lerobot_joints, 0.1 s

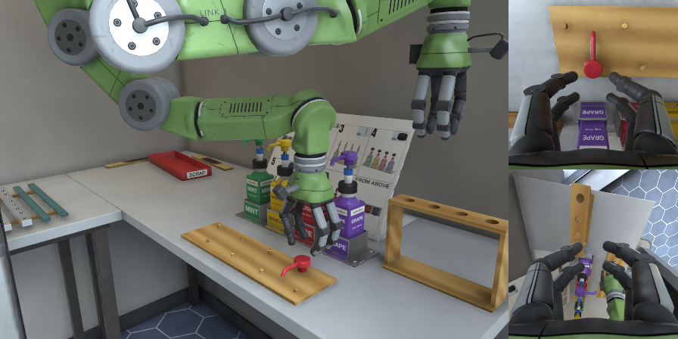R joints 12 10 72 30 121 147 -89, 570 -305 1100, 0 0 -100, -95 -30 0, 29, tips 18 -22 147, 18 22 147, -18 23 147, -18 -22 147. L joints -42 21 11 60 143 112 102, 443 -131 865, 1 0 -100, -11 99 0, 44, tips 19 30 147, 18 -30 146, -18 -30 146, -18 30 146. Torso joints 837. Base. Camera -41 -700 1220, 51 82 -27, 84 -54 -3
{"right_j1.pos": 12.2, "right_j2.pos": 10.4, "right_j3.pos": 72.0, "right_j4.pos": 29.9, "right_j5.pos": 120.9, "right_j6.pos": 146.6, "right_j7.pos": -88.9, "right_grip.pos": 23, "right_thumb_x.pos": 18.1, "right_thumb_y.pos": -22.3, "right_thumb_z.pos": 146.7, "right_index_x.pos": 18.4, "right_index_y.pos": 22.2, "right_index_z.pos": 146.5, "right_middle_x.pos": -18.4, "right_middle_y.pos": 22.6, "right_middle_z.pos": 146.8, "right_ring_x.pos": -18.4, "right_ring_y.pos": -22.3, "right_ring_z.pos": 146.5, "left_j1.pos": -42.4, "left_j2.pos": 21.2, "left_j3.pos": 10.6, "left_j4.pos": 60.4, "left_j5.pos": 143.0, "left_j6.pos": 112.2, "left_j7.pos": 102.2, "left_grip.pos": 35, "left_thumb_x.pos": 18.8, "left_thumb_y.pos": 29.8, "left_thumb_z.pos": 146.6, "left_index_x.pos": 18.4, "left_index_y.pos": -30.5, "left_index_z.pos": 146.2, "left_middle_x.pos": -18.4, "left_middle_y.pos": -29.7, "left_middle_z.pos": 146.3, "left_ring_x.pos": -18.4, "left_ring_y.pos": 29.7, "left_ring_z.pos": 146.2, "t1.pos": 836.7, "forward.pos": 0.0, "left.pos": 0.0, "turn_left.pos": 0.0}

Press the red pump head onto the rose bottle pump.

{"right_j1.pos": 12.2, "right_j2.pos": 10.4, "right_j3.pos": 72.0, "right_j4.pos": 29.9, "right_j5.pos": 120.9, "right_j6.pos": 146.6, "right_j7.pos": -88.9, "right_grip.pos": 23, "right_thumb_x.pos": 18.1, "right_thumb_y.pos": -22.3, "right_thumb_z.pos": 147.0, "right_index_x.pos": 18.4, "right_index_y.pos": 22.4, "right_index_z.pos": 146.9, "right_middle_x.pos": -18.4, "right_middle_y.pos": 21.9, "right_middle_z.pos": 146.9, "right_ring_x.pos": -18.4, "right_ring_y.pos": -22.1, "right_ring_z.pos": 146.5, "left_j1.pos": -42.5, "left_j2.pos": 21.6, "left_j3.pos": 9.9, "left_j4.pos": 59.8, "left_j5.pos": 143.5, "left_j6.pos": 111.1, "left_j7.pos": 103.1, "left_grip.pos": 35, "left_thumb_x.pos": 18.3, "left_thumb_y.pos": 30.3, "left_thumb_z.pos": 146.6, "left_index_x.pos": 18.4, "left_index_y.pos": -31.0, "left_index_z.pos": 146.2, "left_middle_x.pos": -18.4, "left_middle_y.pos": -29.1, "left_middle_z.pos": 146.1, "left_ring_x.pos": -18.4, "left_ring_y.pos": 29.1, "left_ring_z.pos": 146.3, "t1.pos": 836.7, "forward.pos": 0.2, "left.pos": 0.1, "turn_left.pos": 0.0}
